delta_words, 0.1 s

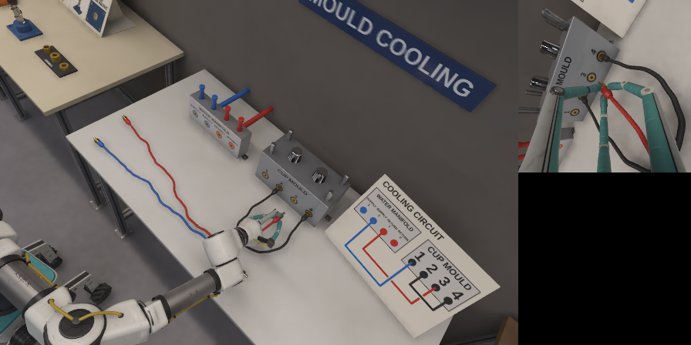R 232 961 501, 65 48 59, -36 88 -32, 15, tips 0 -13 198, 13 5 199, -13 6 199. Base. Camera 1030, 14 81 57, 98 -18 0

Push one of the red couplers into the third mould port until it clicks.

R right 15 down 11 away 23 ccw 5 tipright 1 close 14t500502500i491499497m508497498 B500500500
